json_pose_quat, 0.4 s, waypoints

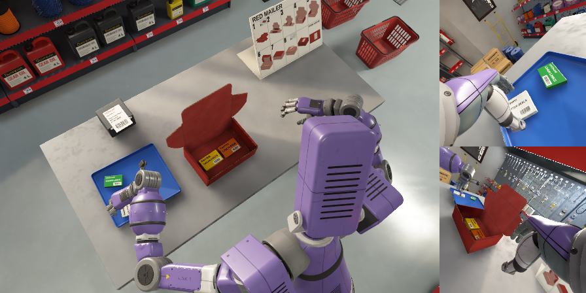R 401 -303 211, 28 20 -94, 76 56 34, 58, tips 15 11 125, 21 83 125, 4 83 125, -13 84 122. L 524 376 38, 1 3 -100, -26 -96 -3, 74, tips 15 -2 124, 21 -91 125, 4 -91 125, -13 -92 122. Base. Camera 89 331 1235, 32 -29 -90, -58 -81 6
{"right": {"position": [0.401, -0.303, 0.211], "rotation": [0.079, 0.445, 0.878, 0.156], "gripper": 0.058, "thumb": [0.015, 0.011, 0.125], "index": [0.021, 0.083, 0.125], "middle": [0.004, 0.083, 0.125], "ring": [-0.013, 0.084, 0.122]}, "left": {"position": [0.524, 0.376, 0.038], "rotation": [0.017, -0.991, 0.133, -0.002], "gripper": 0.074, "thumb": [0.015, -0.002, 0.124], "index": [0.021, -0.091, 0.125], "middle": [0.004, -0.091, 0.125], "ring": [-0.013, -0.092, 0.122]}, "base": [0.000, 0.000, 0.000]}

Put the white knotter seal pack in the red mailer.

{"right": {"thumb": [0.015, 0.011, 0.124], "index": [0.020, 0.083, 0.125], "middle": [0.003, 0.084, 0.126]}, "left": {"position": [0.524, 0.374, 0.018]}}
